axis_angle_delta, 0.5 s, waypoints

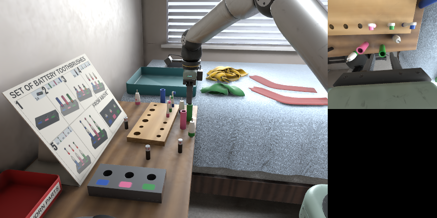R 433 -480 101, 0 0 -100, 0 -100 0, 42. Base. Camera 386 398 467, 15 -89 -43, -99 -17 -1

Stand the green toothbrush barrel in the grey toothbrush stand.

position: -0.1 0.0 -4.0
